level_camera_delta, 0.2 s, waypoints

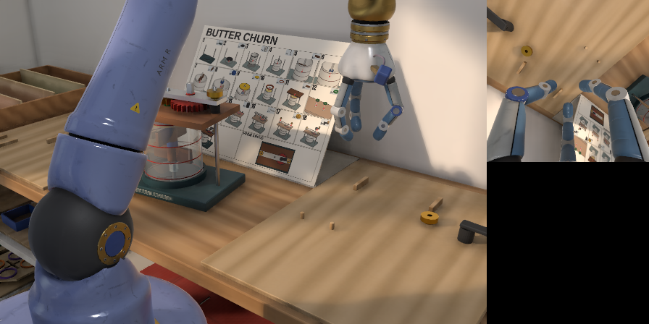R 195 309 858, -1 100 0, -89 -1 45, 41, tips 0 -28 147, 25 14 147, -25 14 146. Base. Camera 475, -1 39 92, 100 1 0

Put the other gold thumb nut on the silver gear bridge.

R539520486500487499501t500500500i500500500m499500500
